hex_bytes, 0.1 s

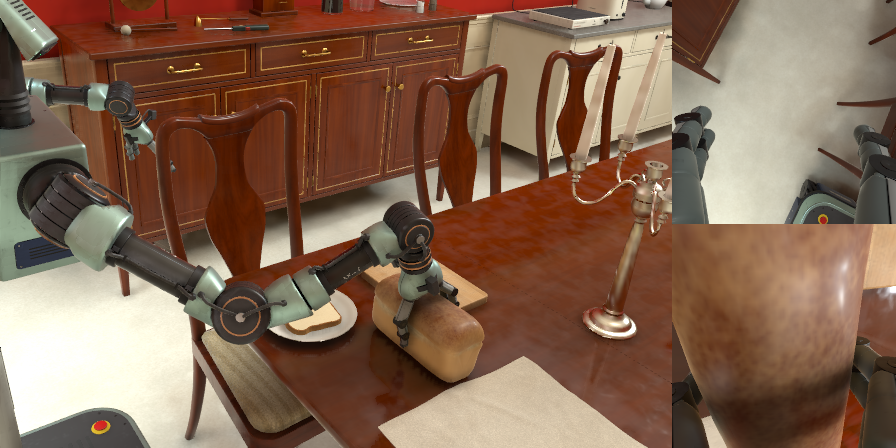R 217 758 1040, 28 95 15, 77 -32 55, 92, tips 0 -64 146, 12 45 147, -12 47 147. L -493 772 1787, 19 90 39, 86 4 -51, 126, tips 0 75 145, 12 -74 147, -12 -74 147. Camera 1584, 2 47 88, 100 -5 0

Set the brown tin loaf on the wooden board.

7FE8097E8800800800642800800800800800800800800800800800800800800800000800800800800800800800800800
